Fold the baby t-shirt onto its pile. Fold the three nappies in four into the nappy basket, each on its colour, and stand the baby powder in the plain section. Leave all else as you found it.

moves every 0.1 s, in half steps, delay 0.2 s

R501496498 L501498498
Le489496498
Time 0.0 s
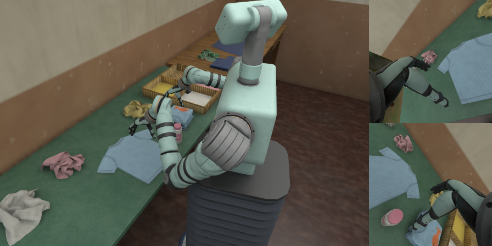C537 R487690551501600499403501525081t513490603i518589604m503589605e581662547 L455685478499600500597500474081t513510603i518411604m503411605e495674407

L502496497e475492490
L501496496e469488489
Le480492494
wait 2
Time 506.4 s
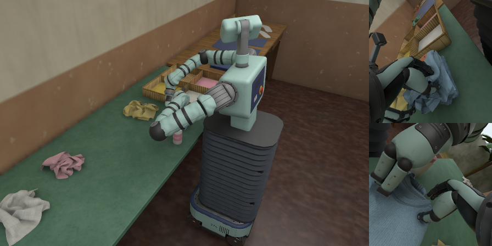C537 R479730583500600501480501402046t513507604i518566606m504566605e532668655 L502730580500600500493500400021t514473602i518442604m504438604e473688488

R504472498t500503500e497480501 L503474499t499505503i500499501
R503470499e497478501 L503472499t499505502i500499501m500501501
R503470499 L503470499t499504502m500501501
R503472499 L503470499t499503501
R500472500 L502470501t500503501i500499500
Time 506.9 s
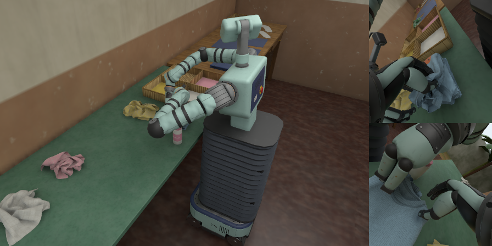C537 R480724582500600501480501402040t513513605i518566606m504566605e532663656 L502724580499600500493500400013t514470603i518446604m504444604e471684488

R500470500 L502472501m500501500
R503472499 L502474501
R503482499 L502482501t500501500
R503492499 Lt500501500
Lt500508501i500494501m500494501
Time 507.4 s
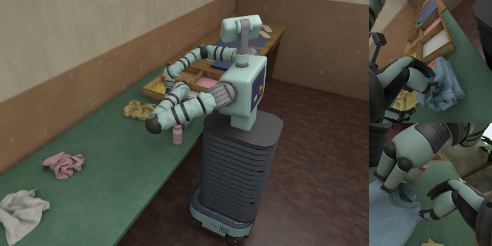C537 R479717582500600501480501402040t513513604i518566606m504566605e532659657 L502717580499600500493500400017t513474604i518445604m504445605e469678490

L503498499t500512501i500490501m500489501
Lm500490500
hold
L503498502
hold
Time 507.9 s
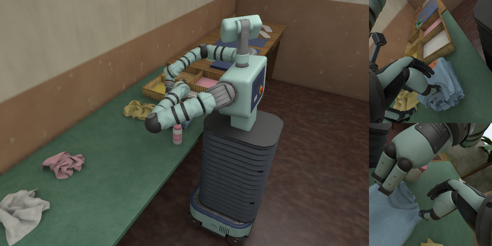C537 R479716582500600501480501402040t513513604i518566606m504566605e532659657 L502716580500600500493500400034t513484605i518437605m504437606e469678490

hold
hold
R502490518500504500500t500502500i500498500m500498500 L498492496500496500500t500496500i500503500m500503500
R501484537500510500500t500505500i500496500 L494484491500494500500t500495499m500501500
R502478554500514500500t500502500i500498500 L487478491500490500500t500487498i500508499m500504500
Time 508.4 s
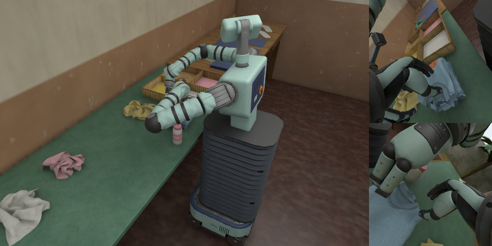C537 R479716583500600501480501402040t513513604i518566606m504566605e532659657 L502716580500600500493500400039t513486605i518435605m504435605e469678490

R503476567498518499500t500506499i500495499m500498499 L480478494500488500500t500499500i500501500m499500500
R502476574498520499500t500499500i500501500m500499500 L472480498500486500500t500492499i500505499m500503500
R502478574500518500500i500501500 L466482503500486500500t500505500i500498500m500501500
R501482576500520500500e537482535 L463486508500484500500t500504500
R500486578501524498500 L458492512500480500500
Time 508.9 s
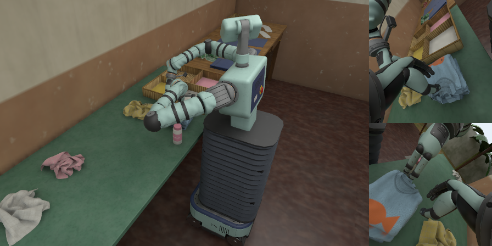C537 R479710600501600500465500406032t513518604i518562605m504563605e540655667 L496711579500600500504500400026t513478604i518441605m503438605e468673487

R499490579501526498500 L448496520502474501500
R498490584500528500500 L439498529501472503500
R501492583500530500500 L434498537499470502500
R503494577500530500500 L430496542500470500500e494508537
R501496569502528501500 L431496540502470501500
